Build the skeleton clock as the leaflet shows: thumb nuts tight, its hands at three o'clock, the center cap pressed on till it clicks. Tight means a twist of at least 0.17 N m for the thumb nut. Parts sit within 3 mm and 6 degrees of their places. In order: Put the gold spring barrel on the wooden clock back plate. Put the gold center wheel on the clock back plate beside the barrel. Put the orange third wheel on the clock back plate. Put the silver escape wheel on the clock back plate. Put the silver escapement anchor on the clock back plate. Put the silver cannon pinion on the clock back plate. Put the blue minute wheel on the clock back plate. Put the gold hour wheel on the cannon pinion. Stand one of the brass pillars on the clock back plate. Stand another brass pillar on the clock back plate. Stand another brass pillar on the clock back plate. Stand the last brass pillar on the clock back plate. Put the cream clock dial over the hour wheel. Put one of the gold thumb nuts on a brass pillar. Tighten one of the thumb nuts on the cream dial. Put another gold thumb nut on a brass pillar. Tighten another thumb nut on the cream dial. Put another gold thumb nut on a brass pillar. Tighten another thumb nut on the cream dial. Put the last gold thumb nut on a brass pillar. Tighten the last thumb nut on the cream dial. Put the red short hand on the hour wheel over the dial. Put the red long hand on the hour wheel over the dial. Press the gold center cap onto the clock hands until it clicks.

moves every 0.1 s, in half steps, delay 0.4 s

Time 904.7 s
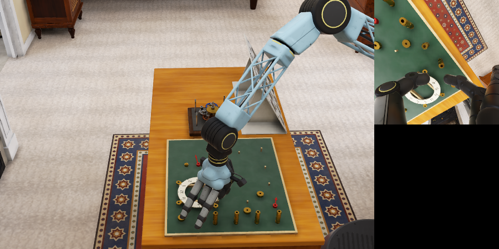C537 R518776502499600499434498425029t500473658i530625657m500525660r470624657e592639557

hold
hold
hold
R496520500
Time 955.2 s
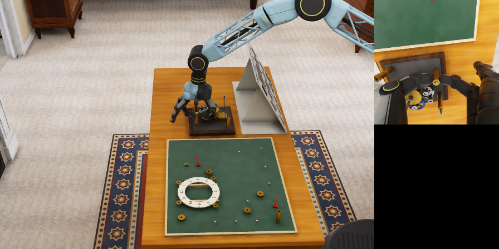C537 R504782631496600500401496514009t500481657i530595676m500514659r470594676e599651612

hold
hold
Rm500495498
R497504499t500501500m500498500
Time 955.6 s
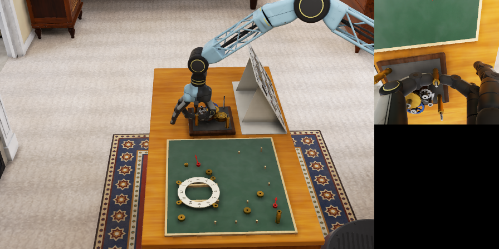C537 R504784630496600500401496514009t500481657i530595676m500514659r470594676e598652612

Rt500499500m500501500
hold
Rm500501499
Rt500499500
Rt500496500m500503500
Rt500492501i500510495m500509500r500510495
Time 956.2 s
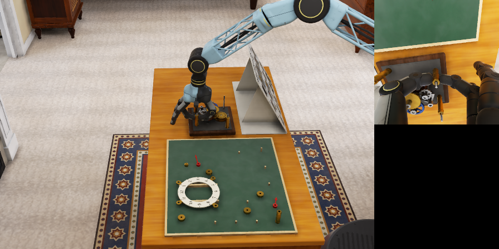C537 R504784630496600500401496514011t500480658i530595676m500515660r470594676e598652612

Rt500494500i500517491m500508500r500519489
Rt500497500i500517490r500520488
Ri500516489r500518488
Ri500513490r500513491
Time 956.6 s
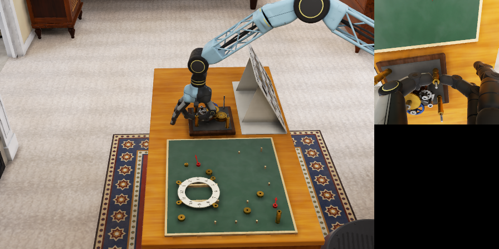C537 R504784630496600500401496514016t500478658i530595676m500517660r470595676e598652612

Ri500510493r500508494
Ri500506495r500504496
Ri500503498
Rr500501499
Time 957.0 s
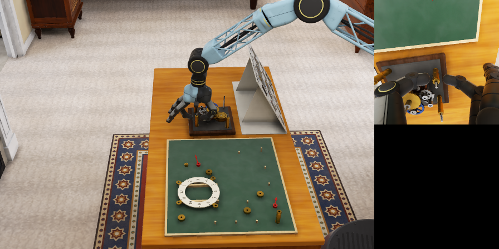C537 R504784630496600500401496514027t500474658i530616664m500524660r470618662e598652612

Ri500501499r500505496
Rr500505496
R498490501
R496462500
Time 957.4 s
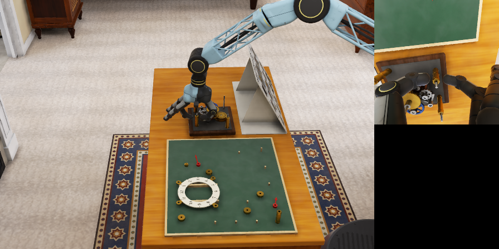C537 R504784630496600500401496514027t500473658i530624657m500524660r470620661e598652612

R496438500
R496428500
R497446499
R496472500
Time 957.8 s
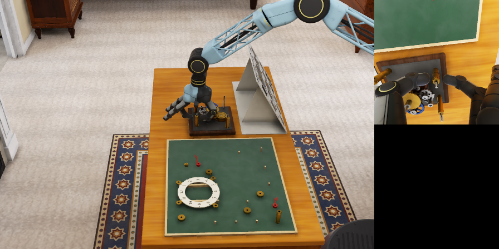C537 R504782630496600500401496514027t500473658i530624657m500524660r470624658e599650612

hold
hold
hold
R509492472t500499500m500501500
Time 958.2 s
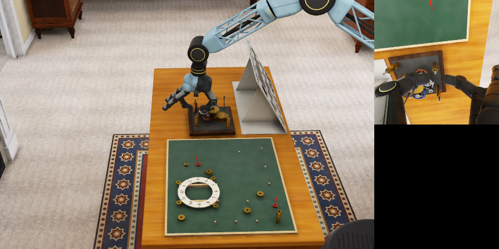C537 R504770630496600500401496514027t500473658i530625657m500524660r470623658e602643611

R521484441
R532486418
R538498416
R540506420501502497500
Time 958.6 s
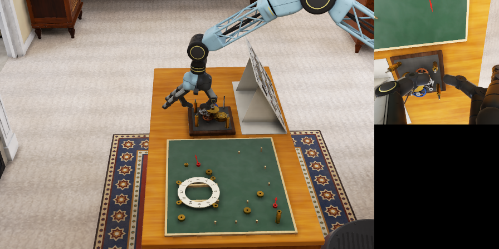C537 R504769630496600500401496514027t500473658i530625657m500524660r470623658e602642610

R539504418
R538504419e522450466
R538506419
R538506423
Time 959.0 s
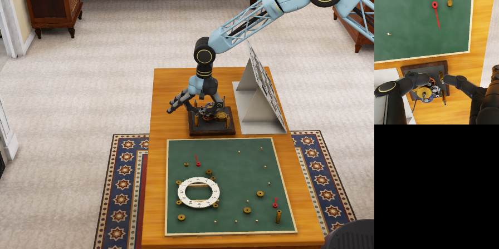C537 R511767614496600500401496514029t500473658i530625657m500525660r470623658e605631602

R537504422
R538502419
R540502420498500497500
R542506414
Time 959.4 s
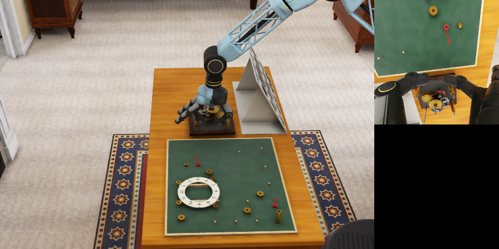C537 R519767599496600501401496515029t500473658i530625657m500525660r470623658e608624595

R546512409
R548514406
R550512405
R549512403
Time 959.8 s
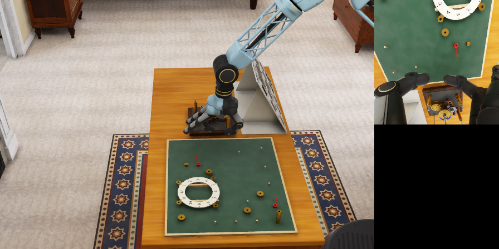C537 R528767582497600500401497515029t500473658i530625657m500525660r470623658e610618586

R547512404
R547512404
R547510404
R548510401
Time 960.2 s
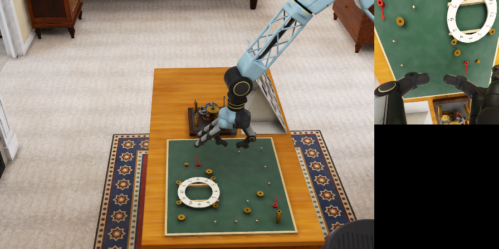C537 R539769561497600500401497515029t500473658i530625657m500525660r470623658e612613575

R547512399
R546512402e518482440
R548512406e519484442
R547512407
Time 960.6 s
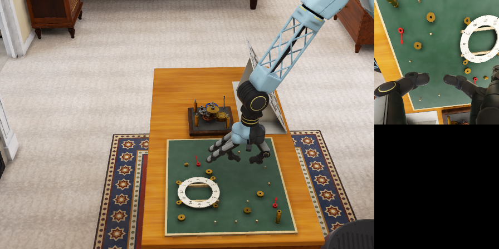C537 R548771544497600500401497515029t500473658i530625657m500525660r470623658e614609563

R546512402
R544512399
R545516403
R534520428
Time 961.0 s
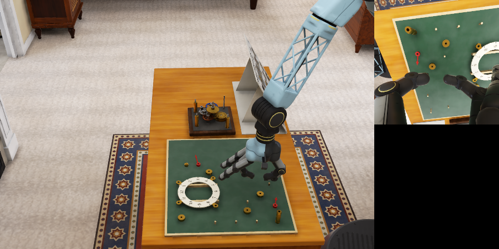C537 R559772525497600500401497515029t500473658i530625657m500525660r470623658e616608551

R521524457
R510522485
R502518496
R498512501
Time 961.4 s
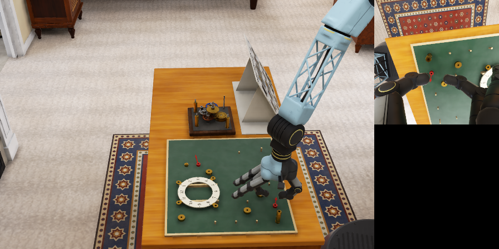C537 R568775505497600500401497515029t500473658i530625657m500525660r470623658e618608537

hold
hold
hold
hold
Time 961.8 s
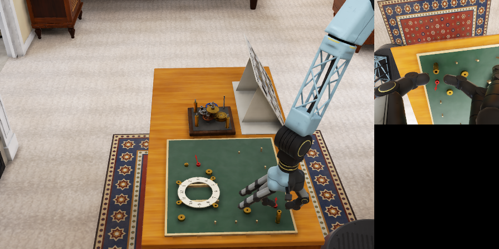C537 R570778502498600500401498515029t500473658i530625657m500525660r470623658e617610535

R498520501
R497536502
R497546502
R496542500
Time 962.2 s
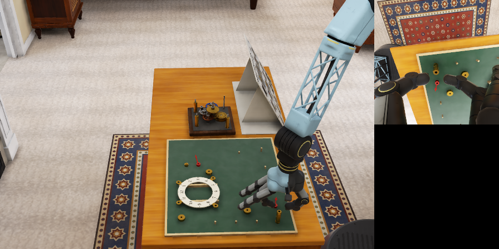C537 R570779502498600500401498514029t500473658i530625657m500525660r470623658e617610535

R497534499
R497526499
R498514501
hold
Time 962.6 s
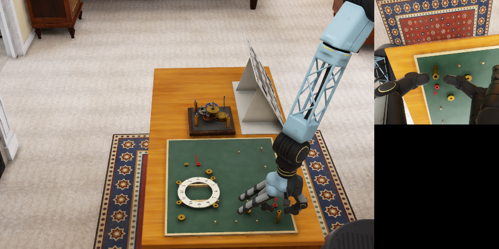C537 R570787502498600500401498514029t500473658i530625657m500525660r470623658e612615532

hold
hold
hold
Rt500504500m500497500
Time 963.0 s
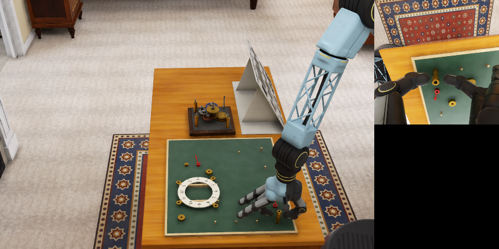C537 R570789502498600500401498514029t500473658i530625657m500525660r470623658e611617531

Rt500505500m500495500
Rt500505500
Rt500504500m500495500
Rm500495500
Rt500503500
Rt500503500m500495500
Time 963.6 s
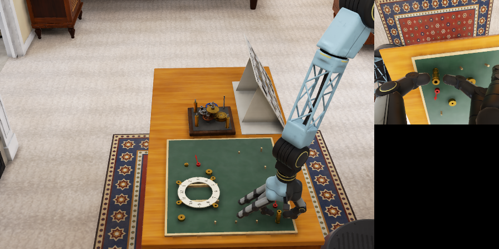C537 R570789502498600500401498514021t500477658i530625657m500521660r470623658e611617531

Rt500504500m500495500
Rt500499500m500499500
Rt500501499i500498501m500498499r500500499
Rt500502498i500493506m500496497r500496503
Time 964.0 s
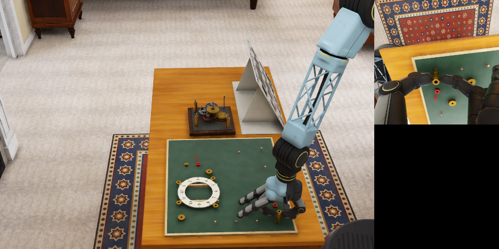C537 R570789502498600500401498514014t500479658i530625657m500517660r470623658e611617531

Ri500493506r500494505
Rt500503498i500492506m500495498r500495504
Rt500503499i500492506m500496499r500497502
Ri500492505r500498501
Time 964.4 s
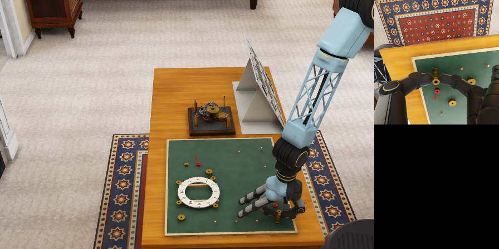C537 R570789502498600500401498514011t500480658i530622659m500515660r470619662e611617531

Rt500503499i500492505
Ri500492505m500495498r500502499
hold
Rt500503499i500494504
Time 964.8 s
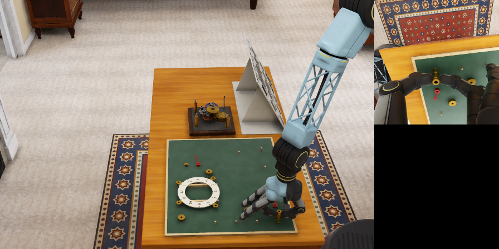C537 R570789502498600500401498514010t500481658i530612666m500514660r470609669e611617531

Ri500495503
R498496501
R498486501
R498482501
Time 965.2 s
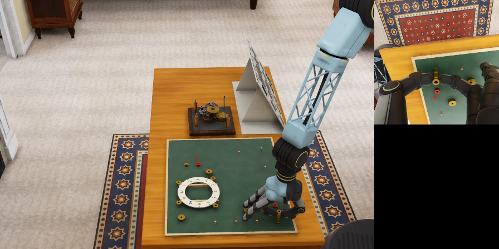C537 R570789502498600500401498514010t500481658i530604671m500514660r470609670e611617531

R498482501
R498482501
R497478499
R498468501
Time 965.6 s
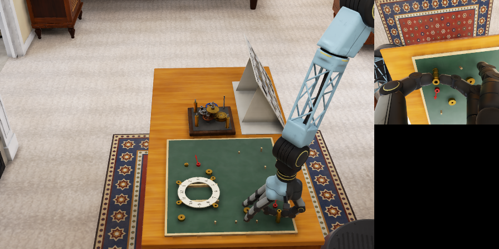C537 R570787502497600500401498514010t500481658i530601673m500514660r470610669e612615532

R498460501
R498470501
R498490501501498497500
hold
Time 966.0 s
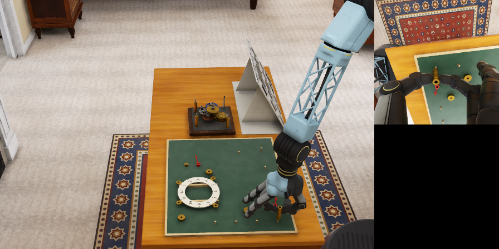C537 R570781502497600500401498515010t500481658i530601673m500514660r470610669e615612534

hold
hold
R485482533500504500500
R469466565500508500500
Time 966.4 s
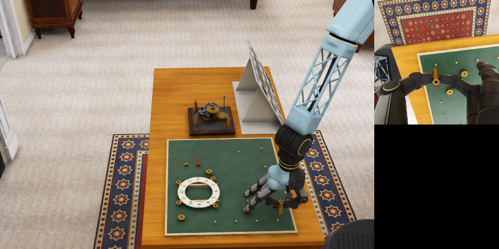C537 R570777502498600500401498514010t500481658i530601673m500514660r470610669e617609535

R463464590498508501500
R466480591500508500500
R465492589500508500500e507488559
R463494590500508500500
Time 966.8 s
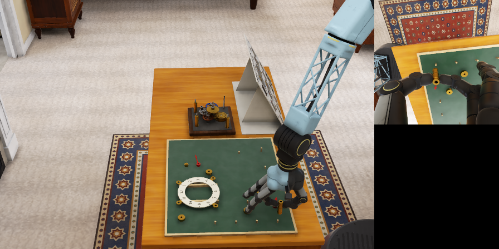C537 R568775505498600500401498515010t500481658i530601673m500514660r470610669e618607540

R463492597500506500500
R463488597501506502500
R462490593501508502500
R463490590500508500500
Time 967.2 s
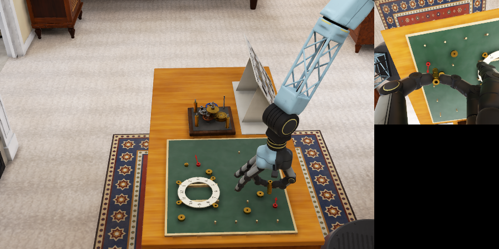C537 R562770523498600500402498521010t500481658i530601673m500514660r470610669e618606552

R463492590502508499500
R464492592503506501500
R464492592501506502500
R466490595501508502500
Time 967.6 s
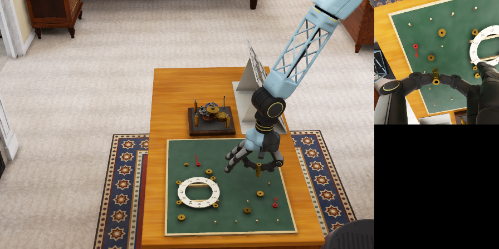C537 R554768542497600500403497525010t500481658i530601673m500514660r470610669e618606563

R462488595500508500500
R462488593500508500500
R461488591501506502500
R465490593501506502500
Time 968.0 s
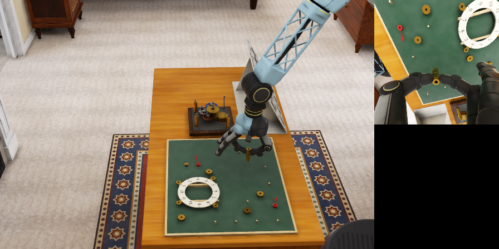C537 R547765560497600501405497530010t500481658i530601673m500514660r470610669e617607572

R464488592501506502500e511502549
R463488594500508500500e509506550
R464490596500508500500
R465494593500508500500
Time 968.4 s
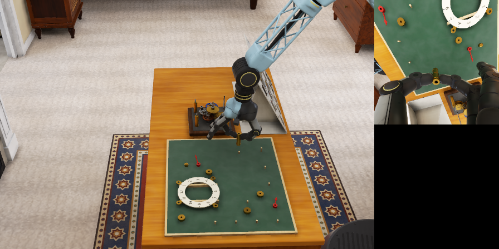C537 R540762578496600501406496535010t500481658i530601673m500514660r470610669e617609581

R464492596501506502500
R468490598501506502500
R483496599501506502500
R498502597501508502500
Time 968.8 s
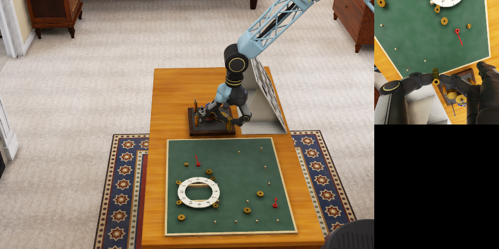C537 R533760597496600501408496539010t500481658i530601673m500514660r470610669e616613591

R508506595
R514508597500506500500
R513508595500506500500
R512506593501506502500
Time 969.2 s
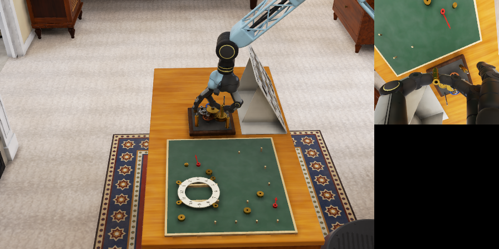C537 R528758616496600501410496543010t500481658i530601673m500514660r470610669e616617600

R512506591501506502500
R513508592500506500500
R512508593500506500500
R509508588500506500500e522510545
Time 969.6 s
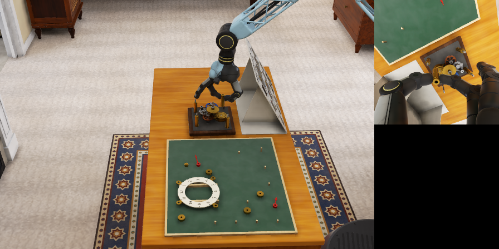C537 R531759637495600502412495547010t500481658i530601673m500514660r470610669e618619609

R507514566
R504522537
R498526513
R499524503
